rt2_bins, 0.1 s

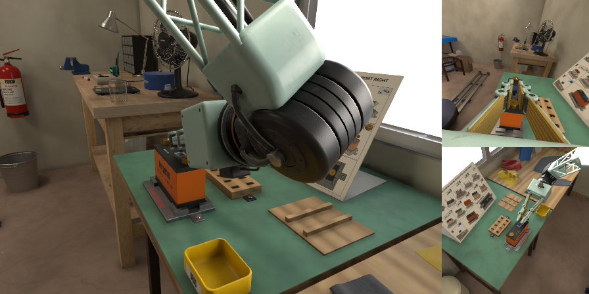R 817 -227 144, 0 94 -34, 100 0 0, 13. Camera 620 -736 325, 46 82 -34, 88 -48 2

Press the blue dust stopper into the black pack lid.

0 128 128 128 128 128 128 245
